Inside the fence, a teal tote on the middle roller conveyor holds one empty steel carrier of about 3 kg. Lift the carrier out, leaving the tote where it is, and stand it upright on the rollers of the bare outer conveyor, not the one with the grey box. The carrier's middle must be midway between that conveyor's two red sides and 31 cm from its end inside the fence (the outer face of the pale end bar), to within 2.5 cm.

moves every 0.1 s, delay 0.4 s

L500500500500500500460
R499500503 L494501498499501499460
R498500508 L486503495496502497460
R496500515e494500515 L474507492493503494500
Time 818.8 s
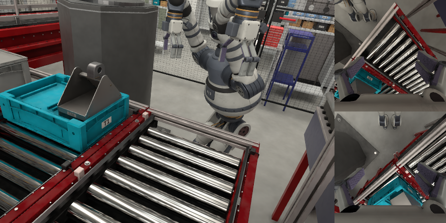C530 R511570504500600500535500406120e523528568 L558554423500600500535500406120e559528482

R494500521e492502520 L464509490490505492500
R493500526e491503525 L456512489488506491460
R492499531e490504530 L453514489487507491460e492508509
R492498534e491504532 L453514491486507491465e505496510
R493499536e491506533 L450513493484508492500e505495508
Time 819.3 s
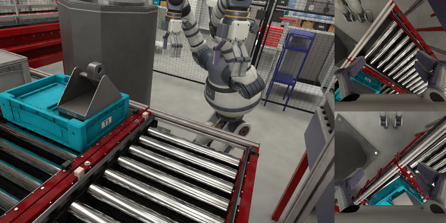C530 R510570508500600500535500406120e522528572 L551556421506600493532492406109e556531483

R494500534e491508530 L449515494483509493500e499502505
R494500528e490510524 L449516494483510494500e495505504
R495501522e490511517 L452517496483511495500e494506504
R496500516e492509512 L454516499483511496500e495505504
R498501511e494507507 L456515503483511497500e495505504
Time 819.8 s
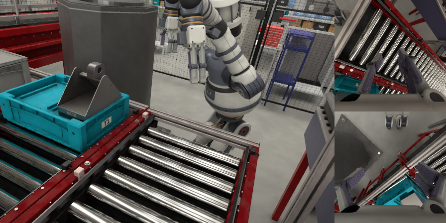C530 R506570526500600499535499406120e517531591 L524563416520591465515462409041e551535486

R499500505 L457513505483512498500e496504505
R500500501 L459512507483512498500e496505505
L460510509484513499500e497504505
L463509511484513500500e498503505
L467506513484514500500e501500506
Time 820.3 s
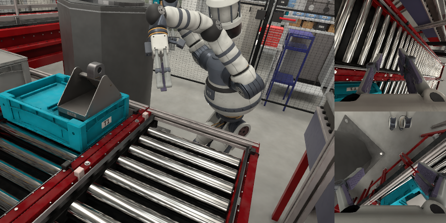C530 R505570534500600500535500406120e514535597 L501572417518575437495437423041e548538487

L470506515485514500500e502499506
L472504515485515500500e502499506
L473504516485515501500e502499505
L475504518486515501500e502499505
L477501519486515501500e502498504
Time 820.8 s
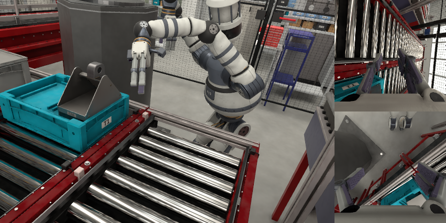C530 R505570534500600500535500406120e514535597 L485576422504557418481420444041e546540489

L479501520487515501500e502498504
L481500519488515501500e503497504
L485498518489514501500e505495504
L489498516491512501500e505495503
L493498513493510501500e505496502
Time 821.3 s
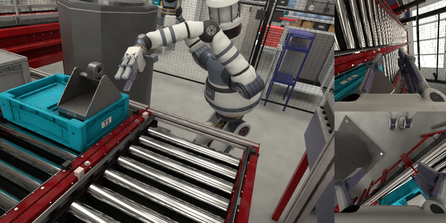C530 R505570534500600500535500406120e514535597 L472578432481534408471408472041e547540492

L496498508496506500500e504497501
L499499503
L500499501500501500500
L500501500
hold
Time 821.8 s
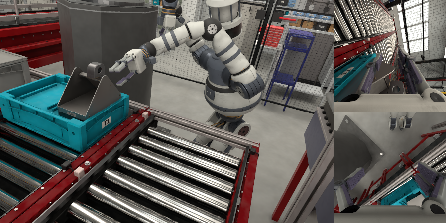C530 R505570534500600500535500406120e514535597 L466577440461518410470405494041e549538493

L499500500
L493504501e494505494
L484507503500501500500e487510488
L480509504e485514485
L481508504e487514486
L485507504500501500500e489513489
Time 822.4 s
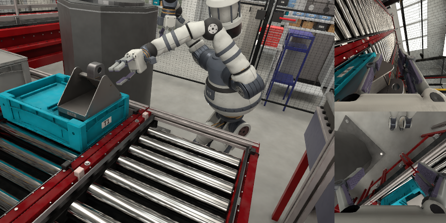C530 R505570534500600500535500406120e514535597 L466577441460518410470405495041e550537493

L489502502e493508493
L494504501e495506494
L497503501e497503494
L498505501e497503494
L498506501e498502494
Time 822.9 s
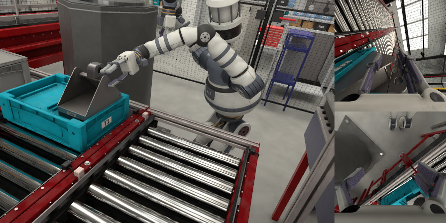C530 R505570534500600500535500406120e514535597 L457580443459518411469405495041e542545487

L498507501e498502494
L498506501e499501494
hold
hold
hold
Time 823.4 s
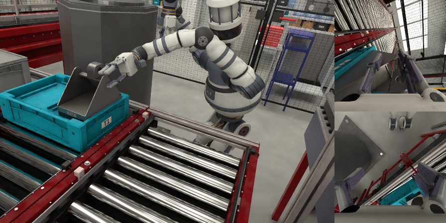C530 R505570534500600500535500406120e514535597 L456582443459518410469405495041e541546484

L498501501500501500460
hold
hold
hold
hold
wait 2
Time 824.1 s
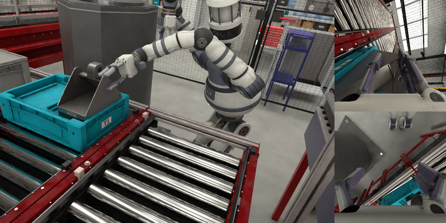C530 R505570534500600500535500406120e514535597 L456583443459517410469405496041e540547483

hold
hold
L498499501502500505500
hold
hold
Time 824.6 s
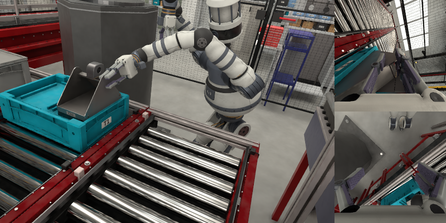C530 R505570534500600500535500406120e514535597 L456584443459518411466406497025e540547483

L499493501
L499486501e503496494
L499475501e505493490
L499463501e507491487
L502447499e510486486
L508437498e513483485
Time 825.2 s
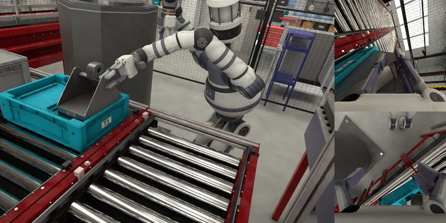C530 R505570534500600500535500406120e514535597 L456584443459518411465406497023e541546483

L521446489499498511500e521476483
L535462479499497510500e529471480
L545479471499495508500e532473476
L549489468500494507500e532480467
L550494469501494508500e531489456
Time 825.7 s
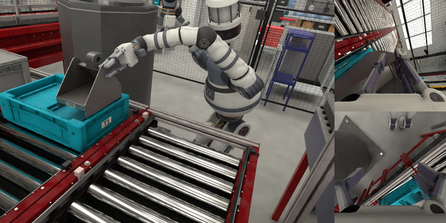C530 R505570534500600500535500406120e514535597 L457571443460521411461408496022e543543476

L550497471501494508500e530498449
L550498472501494507500e530504449
L549501472500494508500e530505458
L548505473500494509500e530506464
L547508475500494508500e529510465
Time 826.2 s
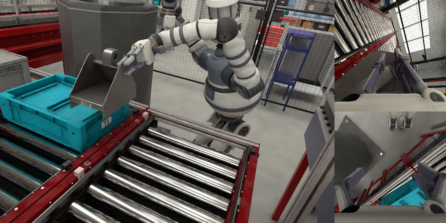C530 R505570534500600500535500406120e514535597 L477566429463519409462408496020e558532460

L545509476500495508500e529516464
L545511477500495508500e529520465
L544513478500495508500e530523467
L545513478500494508500e532527468
L545514478500495508500e535532469
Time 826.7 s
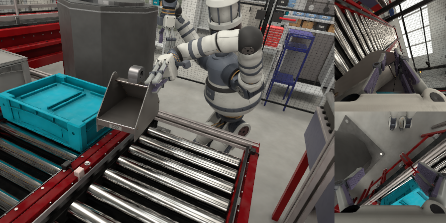C530 R505570534500600500535500406120e514535597 L503574412471519406461408494020e576537434

L543515478500495508500e537536471
L537516481500496508500e534537476
L530518485e529535482
L522518491
L515515495
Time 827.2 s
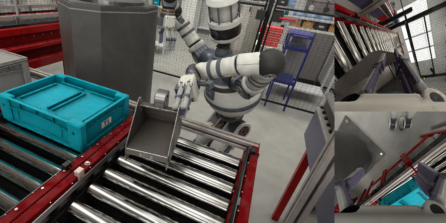C530 R505570533500600500535500406120e514535597 L525586399477519405460409492020e592552417

L510510499
L506505500500499509500
L503502502
L500499502
L500498503
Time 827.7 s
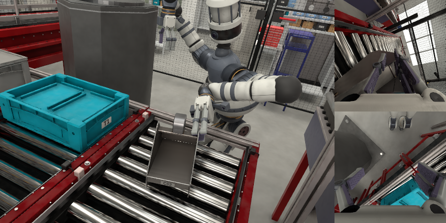C530 R505570533500600500535500406120e514535597 L538600392480519404460409490020e601564411

L500498503
L501499503498500508500e498501500
L500499502
L500500502
L500502501
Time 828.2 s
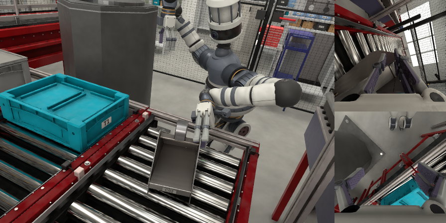C530 R505570534500600500535500406120e514535597 L539604391480520404462408489020e600565411

hold
hold
hold
hold
L499501500
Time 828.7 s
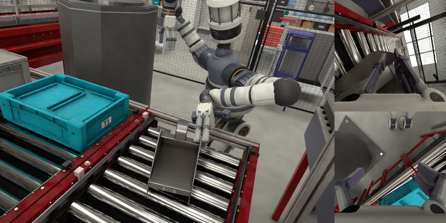C530 R505570534500600500535500406120e514535597 L539604392480519404463408489019e600565411

L499506499499501505536
L499507500
L500507501500500505500
hold
hold
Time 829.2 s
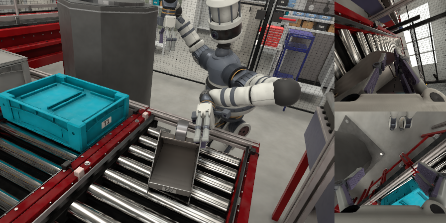C530 R505570534500600500535500406120e514535597 L539604392480519404463408490019e600565411

L499503500
L499498501
L501494501
L502486500
L502477499e517508498
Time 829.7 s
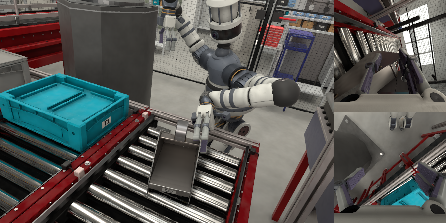C530 R505570534500600500535500406120e514535597 L539605392480517404467406490055e599565411

L503467498e523521495
L507460494e525529495
L511459490e525527497
L513462487
L512469488
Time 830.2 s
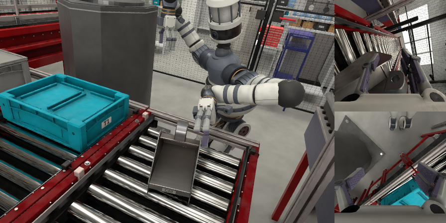C530 R505570534500600500535500406120e514535597 L539595392479518404467406489056e605568410

L509477490
L505485494
L502494497
hold
hold
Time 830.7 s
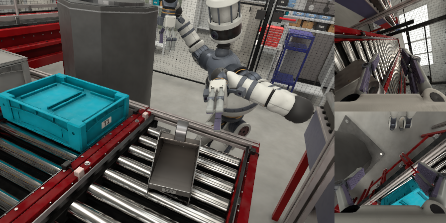C530 R505570534500600500535500406120e514535597 L544579387479519404467406489056e614578409

hold
hold
hold
hold
hold
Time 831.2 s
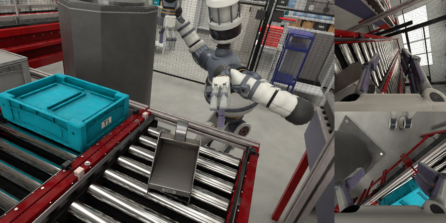C530 R505570534500600500535500406120e514535597 L545576385479518404467406490056e615579409

hold
hold
hold
hold
hold
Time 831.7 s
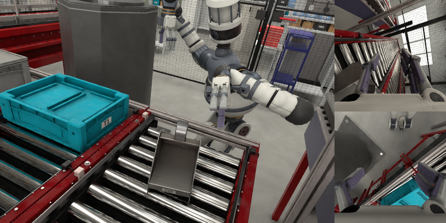C530 R505570534500600500535500406120e514535597 L545576385479518404467406490056e615579409

hold
hold
hold
hold
hold
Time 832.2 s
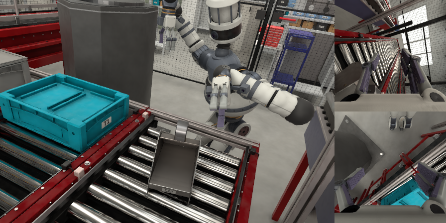C530 R505570534500600500535500406120e514535597 L545576385479518404467406490056e615579409

done
